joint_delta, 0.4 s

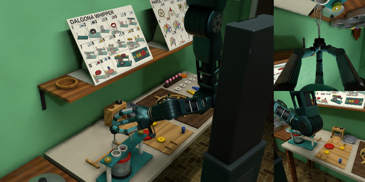R joints -94 -25 131 -57 -101 -3, 256 251 1068, 66 67 -35, -49 73 47, 3, tips 0 -11 152, 11 6 152, -6 4 150. Torso joints 832. Base. Camera -525 797 1698, 68 -57 -45, -64 -77 0

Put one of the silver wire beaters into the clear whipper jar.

R487494503502499503497t499504498i498496498m501500500 B500500500
